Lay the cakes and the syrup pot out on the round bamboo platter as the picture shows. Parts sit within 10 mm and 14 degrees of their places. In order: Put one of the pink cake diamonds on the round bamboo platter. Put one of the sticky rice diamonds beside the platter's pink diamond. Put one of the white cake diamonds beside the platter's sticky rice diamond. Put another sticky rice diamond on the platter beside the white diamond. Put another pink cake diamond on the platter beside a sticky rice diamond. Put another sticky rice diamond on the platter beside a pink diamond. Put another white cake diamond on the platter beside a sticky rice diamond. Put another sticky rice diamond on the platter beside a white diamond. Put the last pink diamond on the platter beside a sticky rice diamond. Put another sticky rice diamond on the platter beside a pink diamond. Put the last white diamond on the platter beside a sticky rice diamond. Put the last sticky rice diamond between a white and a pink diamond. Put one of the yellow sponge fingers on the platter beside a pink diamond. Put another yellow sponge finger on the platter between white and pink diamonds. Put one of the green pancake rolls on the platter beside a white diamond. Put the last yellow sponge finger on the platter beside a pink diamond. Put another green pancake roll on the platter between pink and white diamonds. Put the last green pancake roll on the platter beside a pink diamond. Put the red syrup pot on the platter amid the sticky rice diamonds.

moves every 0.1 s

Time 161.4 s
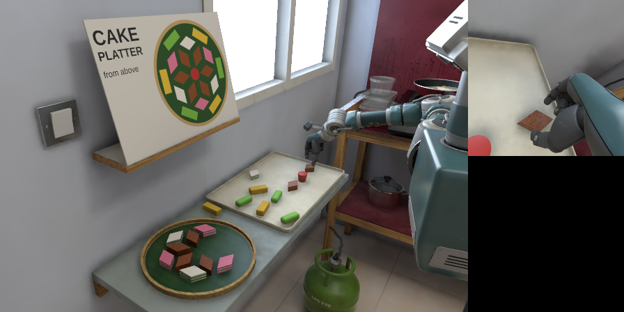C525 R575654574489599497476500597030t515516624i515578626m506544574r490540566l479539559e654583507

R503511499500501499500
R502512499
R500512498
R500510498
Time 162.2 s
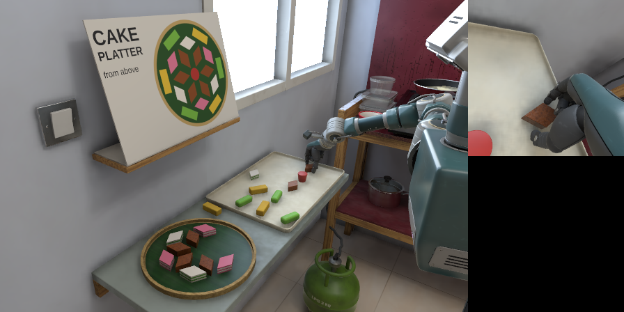C525 R576662574490599497477500597030t515516624i515578626m506544574r490540566l479539559e652582509

hold
Rt500506500i500494500
hold
Rt500506500i500494500
Rt500504500i500494500
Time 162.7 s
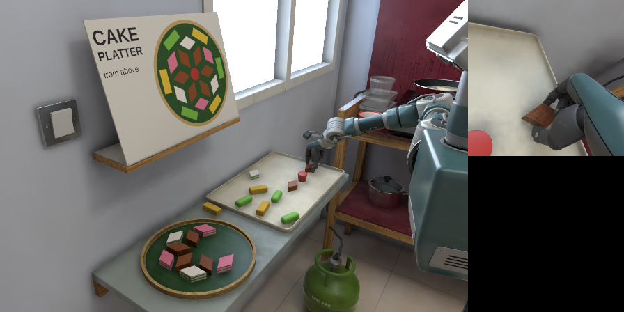C525 R576662574490599497477500597022t515521625i515572626m506544574r490540566l479539559e652582509

Rt500504500
Rt500501499i500497499
Rt500506498i501493498m500500498r500501499l500500499
Rt500507498i501493498m500500497r500500497l500500497
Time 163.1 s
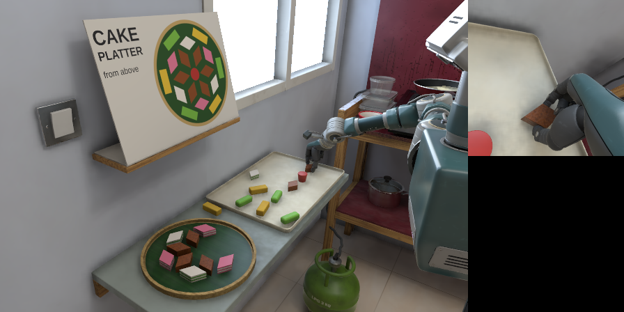C525 R576662574490599497477500597018t515523624i515569625m506544573r490540565l479539559e652583509

Rt500507499m500500497
Rm500500497r500500497l501500497
Rm500500497r500500497
Rm500500497r500500497l500501498
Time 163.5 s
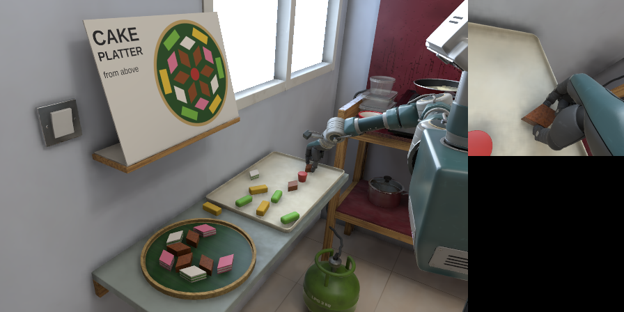C525 R576662574490599497477500597017t515524624i516568625m506544569r490540561l479540555e652582509

Rm500500497r500500497l500500498
R501497499
R501494499t501506499m500500497r500501498l500501498
R501488499
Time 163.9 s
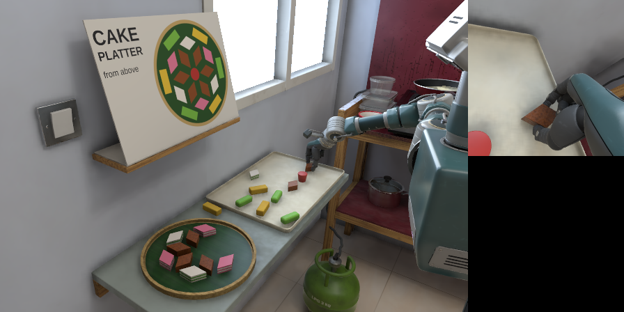C525 R576661574490599497477500597017t515524624i516568625m506544566r490540559l479540553e653582509

R501482499
R500479496m500501499r499502499
R497479492e506504496
R493482487500501500500
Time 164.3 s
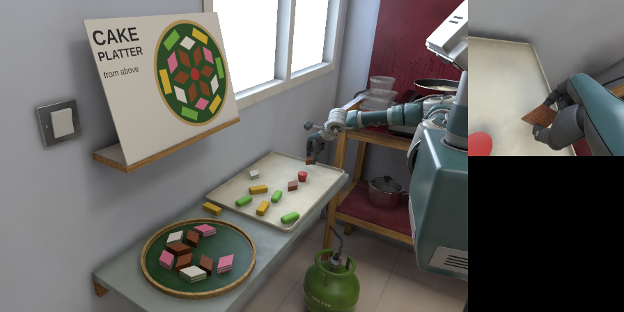C525 R576653573490599498477500597018t516524624i516568625m506545564r490542557l479541552e655583507

R489486481500502500500
R482489473500503500500
R476492464500505500500
R472496458500506500500
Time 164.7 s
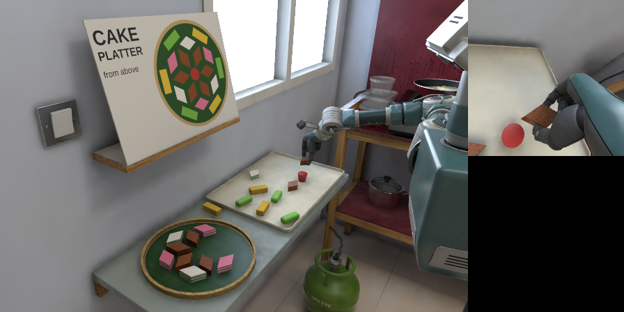C525 R567648560490599498483500599018t516524624i516568625m506545564r490542557l478541552e655583507

R471500457500507500500
R470500457500508500500
R470499455499508500500
R470499454499508500500
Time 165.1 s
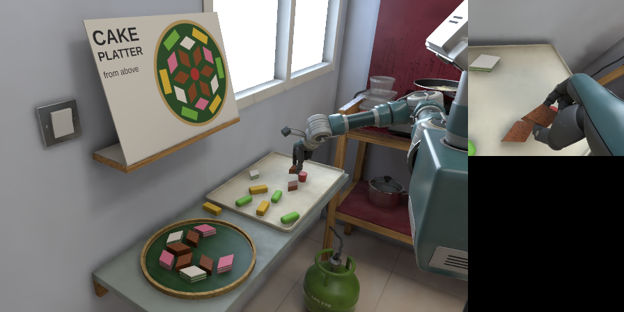C525 R555648541489599499495500600018t516524624i516568625m506545564r490542557l478541552e645581512

R470500456500509500500
R470501457500510500500
R471500456500510500500
R472499455500510500500
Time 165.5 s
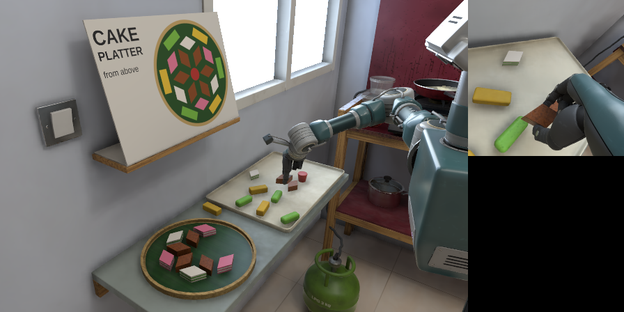C525 R542648522489599502509499600018t516524624i516568625m506545564r490542557l478541552e626580517

R472499453499511500500
R471500454499511500500
R472500455500510499500
R472500456500510499500
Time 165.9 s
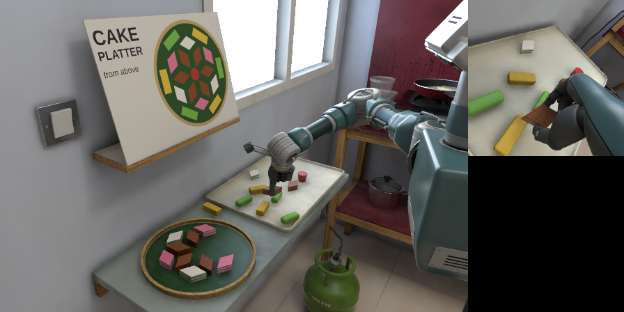C525 R532649505490599503523500597018t516524624i516568625m506545564r490542557l478541552e601581517

R472499456500510500500
R472499456500510500500
R472500455499510500500
R471501454499510500500
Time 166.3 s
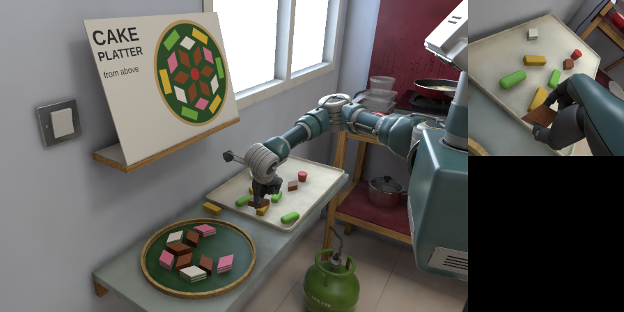C525 R518649484491599504539500592018t516524624i516568625m506545564r490542557l478541552e578584510

R471502455500509500500
R471501455500508500500
R471500455500508501500
R471499455500507501500
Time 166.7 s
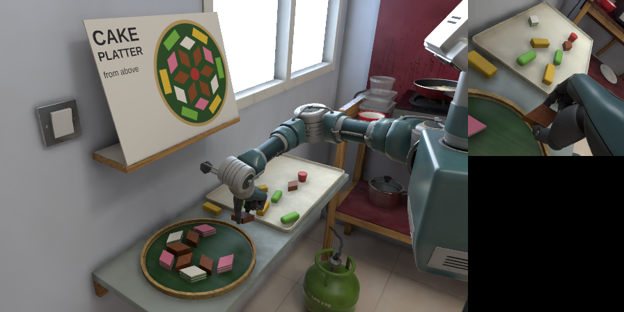C525 R505649464491599506551500586018t516524624i516568625m506545564r490542557l478541552e557588496

R471500456500506500500
R474501459500505500500
R478503464500504501500
R483504471
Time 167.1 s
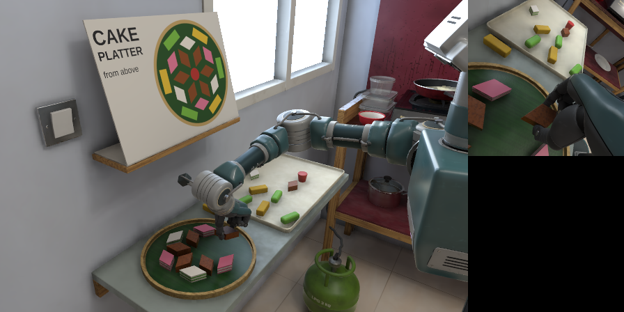C525 R496650449491599507556499583018t516524624i516568625m506545564r490542557l478541552e543588480

R488507478
R493508486
R497508493
R499505497
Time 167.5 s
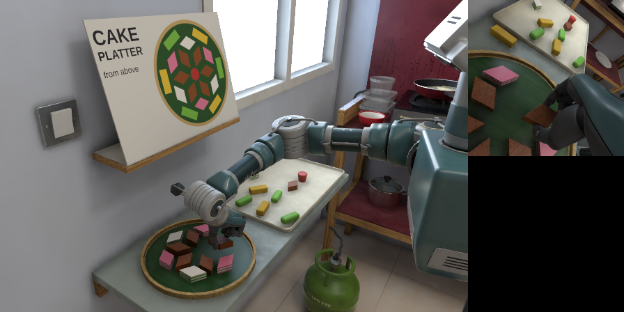C525 R492654443491599507557500582018t516524624i516568625m506545564r490542557l478541552e540590473

Re489452486
hold
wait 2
R501501500e499497499
R501502500e498495498
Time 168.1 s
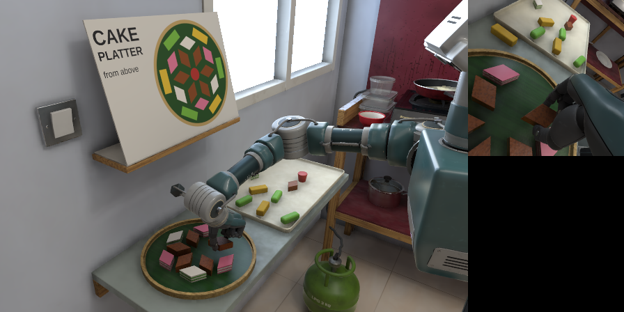C525 R492654443491599506557500582018t516524624i516568625m506545564r490542557l478541552e539590473

R501504500500500499500e498495498
R502507500e498497498
R501509500e499498498
R501510499e498499496
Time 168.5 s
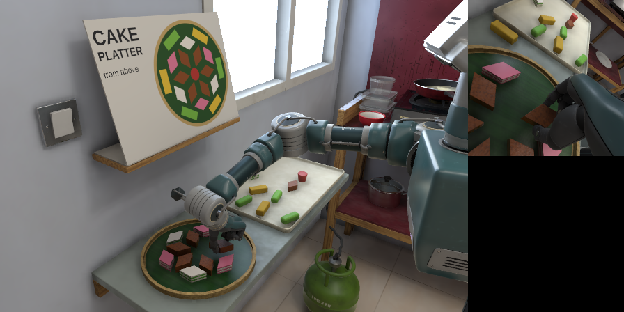C525 R492657443492599506557500582018t516524624i516568625m506545564r490542557l478541552e539588472

R501510498e498499496
R500508498e498498497
R500505499e498497497
R500503500e498496497
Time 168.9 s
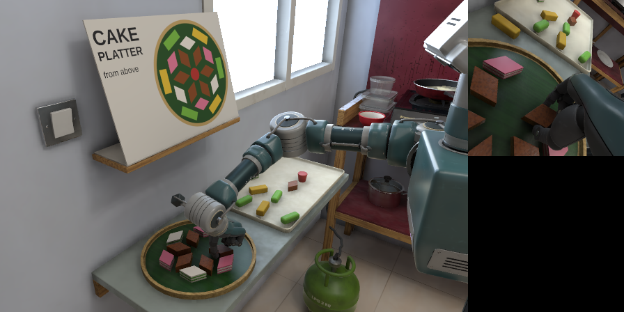C525 R492661443492599506557500582018t516524624i516568625m506545564r490542557l478541552e538587471

hold
hold
hold
Rt501503500i500498500
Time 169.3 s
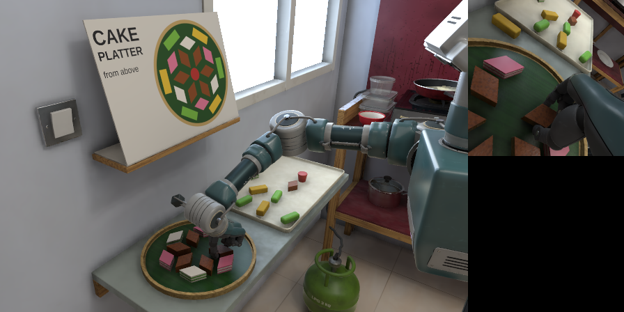C525 R492661443492599506557500582018t516524624i516568625m506545564r490542557l478541552e538586471

Rt499500500i500499500
Rt500499500i500501500
Rt500498500i500501500
R501500499t500498500i500502500
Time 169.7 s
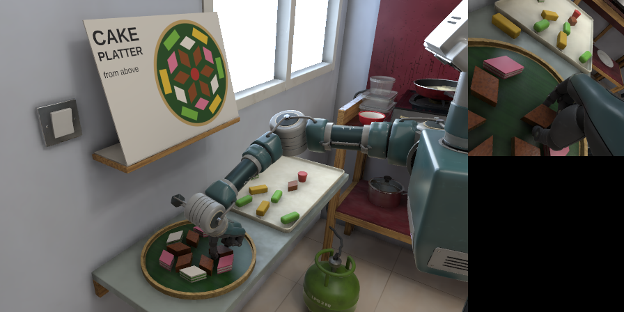C525 R492661443492599506557500582021t516522624i515570625m506545564r490542557l478541552e538586471

Rt500498500i500502500
hold
Ri500502500m500499504r500500503l500498502
Rt500499500i500502500m500499507r500500504l501498503
Rm500499507r500500504l500499505
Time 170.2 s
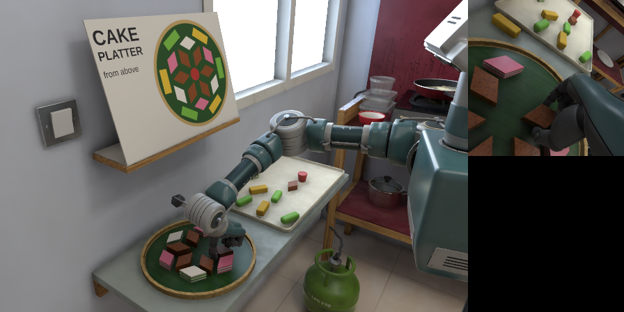C525 R492662443492599506557500582023t515520624i515573625m506544568r490542560l479539554e538587471

Ri500501500m500500505r500497504l500500504
Rm500500503r500498504
Rr500499503l501500502
Rm500500501r500500502
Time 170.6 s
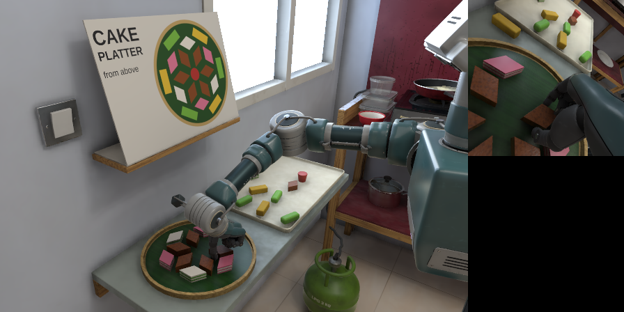C525 R492662443492599506557500582024t515520624i515574625m506543573r490540565l478539558e538587471

hold
R501498499
R500495499
R500490499e499492499
R500485499e499483500
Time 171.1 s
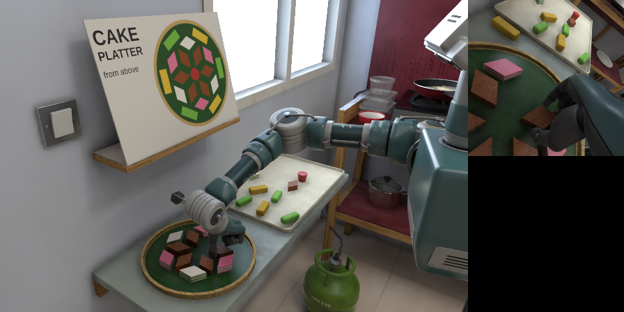C525 R492660443492599506557500582024t515520624i515574625m506543574r490540566l479539559e538585471

R501483501e499481501
R502483505e503484505
R504484513500499500500e506484510
R507490520500497499500e508483514
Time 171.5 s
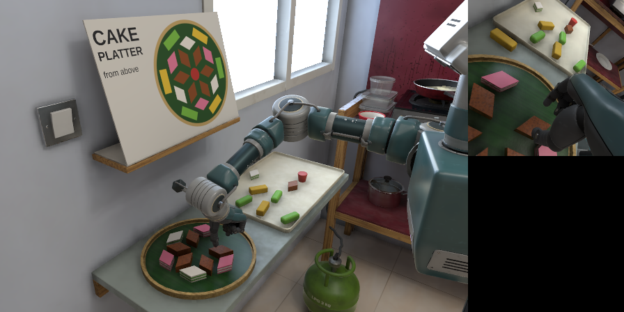C525 R493652447491599506555500583024t515520624i515574625m506543574r490540566l479539559e539577473

R508492528500494499500e512482518
R509492534500492499500
R512495540500489499500
R512495544500486499500
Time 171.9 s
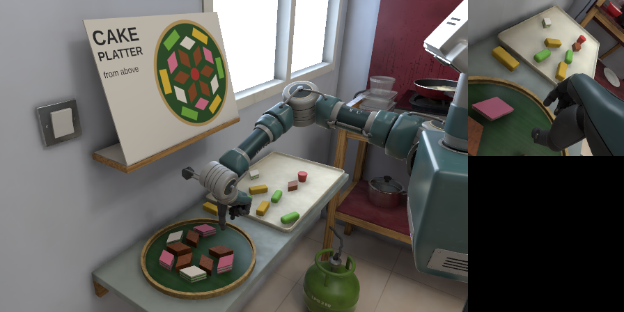C525 R497650463492600504543500590024t515520624i515574625m506543574r490540566l479539559e546570484

R511498546500484499500
R510499546500484498500
R510499545501483498500
R511499542501483499500
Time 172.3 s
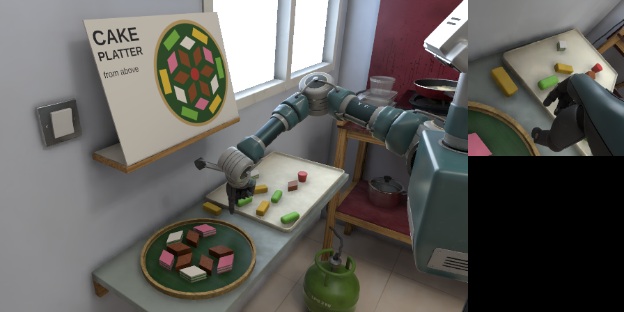C525 R501650484494600503519499598024t515520624i515574625m506543574r490540566l479539559e559567497

R511499540500483499500
R510499540500483499500
R510498540500482499500e539505523
R511499540501482499500e542512522
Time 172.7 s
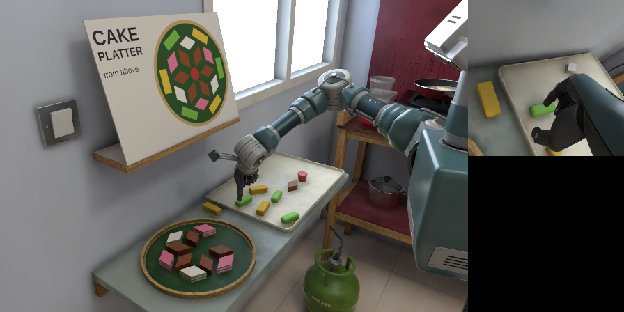C525 R504649499495600501496499600024t515520624i515574625m506543574r490540566l479539559e575567508

R511499540501483499500e541510518
R510498540500483499500
R510497541500483499500
R513500542501483498500
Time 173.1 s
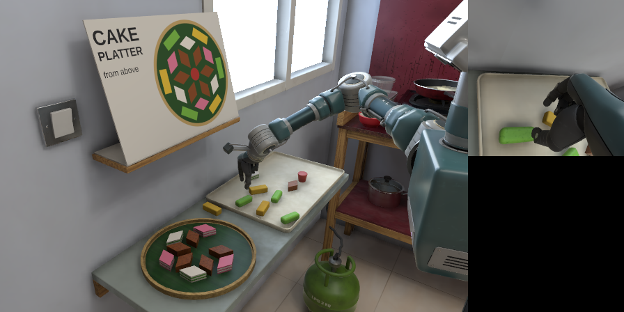C525 R508649517497600500471499596024t515520624i515574625m506543574r490540566l479539559e592570515

R514499544501483499500
R513498545500483499500e536512506
R513498546500485499500e530513504
R513499546500487499500
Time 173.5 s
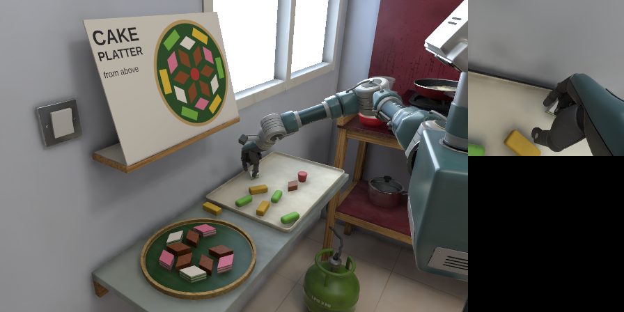C525 R514649540500600499446500584024t515520624i515574625m506543574r490540566l479539559e607574517

R511500542501490500500
R509502535501493500500
R507504527501496500500
R506506521
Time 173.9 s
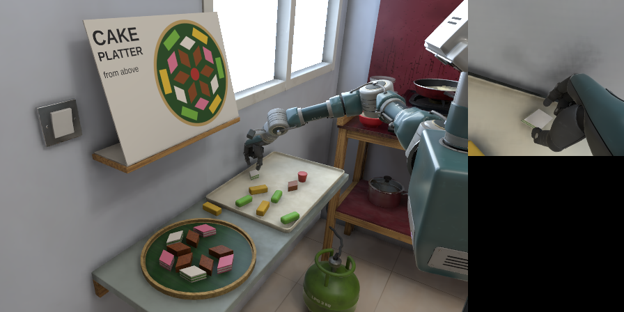C525 R517650553500600500439500579024t515520624i515574625m506543574r490540566l479539559e610575518

R504507514
R502506506500500500500
R501504501
hold
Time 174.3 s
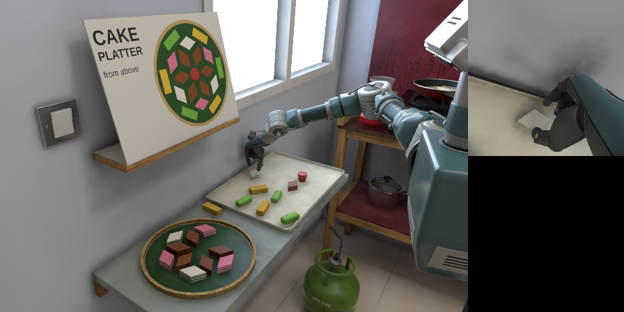C525 R518653558501600500439500579024t515520624i515574625m506543574r490540566l479539559e610576518

hold
hold
R501500498t500497500i500503500
R502501498
R502504498
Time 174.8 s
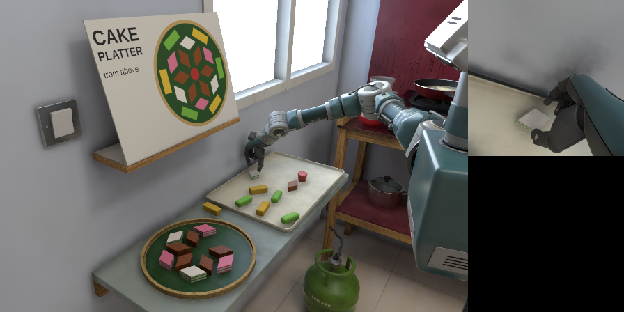C525 R518654557501600500439500579027t515518624i515576625m506544574r490540566l479539559e610577518

R503507498
R502510499501501501500
R501512499
R501511499
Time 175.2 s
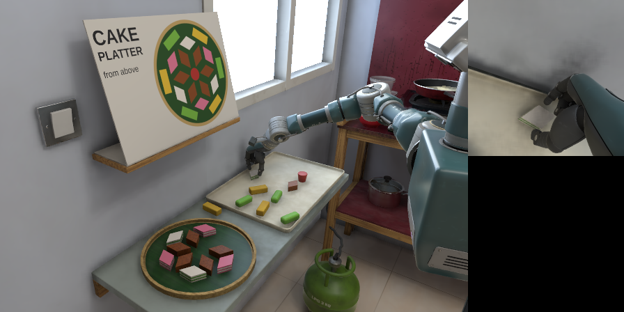C525 R519659558500600501439499580028t515517624i515577625m506544574r490540566l479539559e609578518

R501508499
R501505499
R501503499
hold
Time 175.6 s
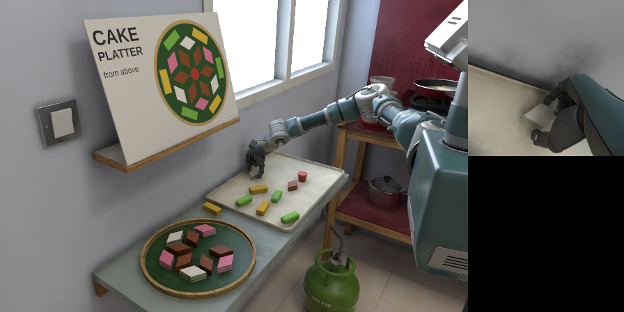C525 R519661558500600501439499580028t515517624i515577625m506544574r490540566l479539559e608579518

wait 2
Rt500506500i500495500
hold
Ri500495500
Rt500504500i500496500
